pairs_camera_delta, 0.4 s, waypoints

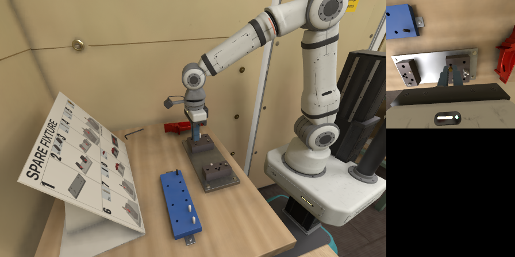R 8 29 691, 3 85 53, -30 -50 81, 10. Camera 473, -2 -85 -53

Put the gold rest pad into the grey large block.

position x=-1 y=+18 z=+11 rotation rx=-0.2 ry=+0.2 rz=+0.1 grip=-10
